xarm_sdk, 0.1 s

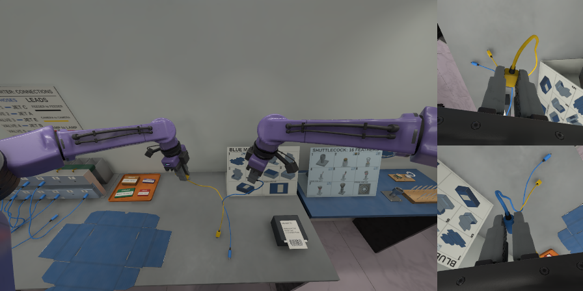R 475 -123 376, 6 9 -99, -84 54 0, 13. L 523 138 331, -3 -19 -98, 97 -24 1, 17. Base. Head 0 38. Camera 136 0 787, 79 0 -62, 0 -100 0
right.set_servo_cartesian([475.0, -122.9, 376.4, 179.9, 6.1, -122.9])
right.set_gripper_position(115)
left.set_servo_cartesian([522.7, 138.2, 331.5, 179.2, 10.9, 76.1])
left.set_gripper_position(154)
base.move(0.0, 0.0, 0.0)
head.move(0.0, 38.1)

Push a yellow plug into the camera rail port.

right.set_servo_cartesian([476.3, -121.3, 400.1, 179.8, 5.9, -127.4])
right.set_gripper_position(2)
left.set_servo_cartesian([519.8, 153.2, 364.4, 179.6, 8.9, 87.1])
left.set_gripper_position(3)
